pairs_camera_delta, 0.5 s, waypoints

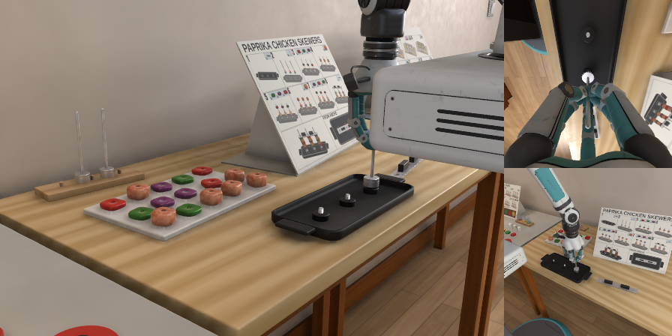R 220 -47 969, 0 96 29, 6 -29 96, 0, tips 0 -7 145, 7 -2 145, 4 6 144, -5 7 145, -8 -2 144. Base. Camera 334, 0 -96 -29

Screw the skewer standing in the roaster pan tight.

position x=+2 y=-1 z=+0 rotation rx=-0.2 ry=+57.2 rz=+17.1 grip=+19 thumb thumb_x=+0 thumb_y=+19 thumb_z=-14 index index_x=-26 index_y=+8 index_z=-21 middle middle_x=-15 middle_y=-22 middle_z=-21 ring ring_x=+15 ring_y=-26 ring_z=-24 little little_x=+27 little_y=+10 little_z=-23 | base forward=+0 left=+0 turn_left=+0.0
